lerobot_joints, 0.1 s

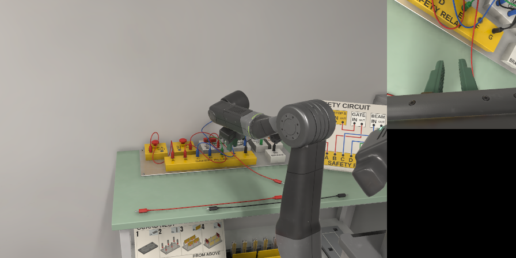R joints -18 17 81 -16 64 -12, 573 49 999, 39 -13 -91, 52 -79 33, 23. Torso joints 275. Base. Camera -498 411 1575, 89 -17 -41, -18 -98 2
{"j1.pos": -18.5, "j2.pos": 16.6, "j3.pos": 80.6, "j4.pos": -15.6, "j5.pos": 63.9, "j6.pos": -12.5, "grip.pos": 20, "t1.pos": 274.8, "forward.pos": 0.0, "left.pos": 0.0, "turn_left.pos": 0.0}

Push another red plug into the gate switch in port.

{"j1.pos": -16.3, "j2.pos": 20.5, "j3.pos": 76.8, "j4.pos": -15.5, "j5.pos": 72.5, "j6.pos": -18.3, "grip.pos": 20, "t1.pos": 274.7, "forward.pos": 0.0, "left.pos": 0.0, "turn_left.pos": 0.0}
